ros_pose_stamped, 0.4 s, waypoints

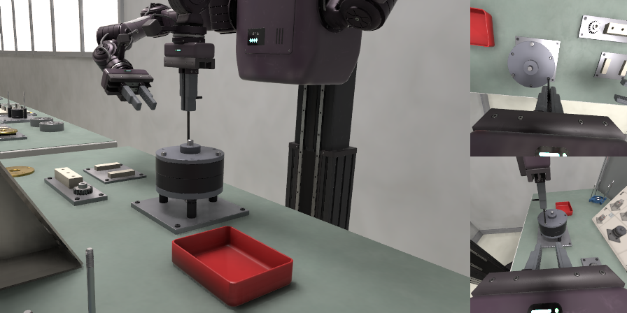R 386 -137 192, 0 88 -47, 100 0 0, 28. L 376 26 206, -2 -1 -100, 1 -100 1, 5. Base. Camera 855 725 293, -64 -74 -22, -76 65 4
right_pose: {position: {x: 0.3855, y: -0.1373, z: 0.1919}, orientation: {x: -0.605, y: -0.607, z: -0.365, w: 0.363}}
right_gripper: {position: 0.0276}
left_pose: {position: {x: 0.3760, y: 0.0262, z: 0.2060}, orientation: {x: 1.000, y: 0.003, z: -0.008, w: 0.004}}
left_gripper: {position: 0.0046}
base: {forward: 0.0000, left: 0.0000, turn_left: 0.000}

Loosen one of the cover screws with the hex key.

right_pose: {position: {x: 0.3855, y: -0.1372, z: 0.1919}, orientation: {x: -0.605, y: -0.607, z: -0.365, w: 0.363}}
left_pose: {position: {x: 0.3760, y: 0.0263, z: 0.2018}, orientation: {x: 1.000, y: 0.003, z: -0.008, w: 0.004}}
left_gripper: {position: 0.0000}
base: {forward: -0.0001, left: -0.0003, turn_left: 0.000}
